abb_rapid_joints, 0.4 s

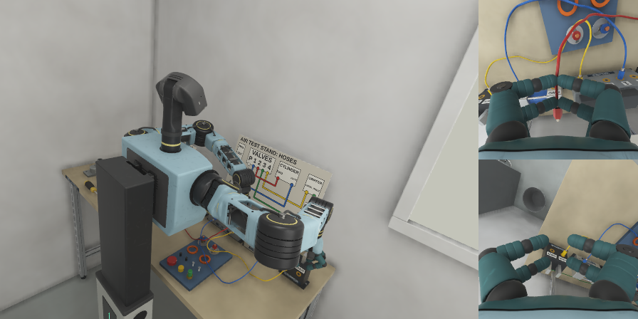R joints 59 122 -67 132 -81 76 73, 270 -450 220, 0 0 -100, -50 87 0, 22, tips 19 -19 109, 19 19 109, -19 19 109, -19 -19 109. L joints 98 -8 -104 95 94 -75 4, 314 -126 168, 4 1 -100, 15 99 1, 0, tips 19 5 110, 19 -8 110, -19 -7 110, -19 7 110. Torso joints 828. Base. Camera -439 -681 856, 72 57 -39, 66 -73 15
T_ROB_R: MoveAbsJ [58.8,121.5,-66.9,131.9,-81.3,76.4,72.9], vmax, fine, tool0;
T_ROB_R: g_MoveTo 21.7;
T_ROB_R: Set_thumb [18.6,-18.8,108.9];
T_ROB_R: Set_index [18.6,19.1,109.2];
T_ROB_R: Set_middle [-18.6,19.0,109.0];
T_ROB_R: Set_ring [-18.6,-19.1,109.3];
T_ROB_L: MoveAbsJ [98.2,-8.4,-103.9,95.4,94.4,-75.1,3.8], vmax, fine, tool0;
T_ROB_L: g_MoveTo 0.0;
T_ROB_L: Set_thumb [18.6,5.4,109.9];
T_ROB_L: Set_index [18.6,-8.1,109.9];
T_ROB_L: Set_middle [-18.6,-7.3,109.9];
T_ROB_L: Set_ring [-18.6,6.5,109.6];
Set_torso [828.4];
Set_base [0.0,0.0,0.0];

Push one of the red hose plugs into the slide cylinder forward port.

T_ROB_R: MoveAbsJ [58.1,121.5,-66.7,131.9,-81.2,76.0,73.0], vmax, fine, tool0;
T_ROB_R: g_MoveTo 22.2;
T_ROB_R: Set_thumb [18.6,-18.9,108.9];
T_ROB_R: Set_index [18.6,19.7,109.3];
T_ROB_R: Set_middle [-18.6,18.6,109.3];
T_ROB_R: Set_ring [-18.6,-18.8,109.5];
T_ROB_L: MoveAbsJ [86.0,-16.6,-115.2,82.8,84.2,-66.1,12.7], vmax, fine, tool0;
T_ROB_L: Set_thumb [18.6,1.8,107.6];
T_ROB_L: Set_index [18.6,-2.3,106.0];
T_ROB_L: Set_middle [-18.6,-2.5,106.3];
T_ROB_L: Set_ring [-18.6,2.4,106.9];
Set_torso [829.7];
Set_base [0.0,0.1,0.0];
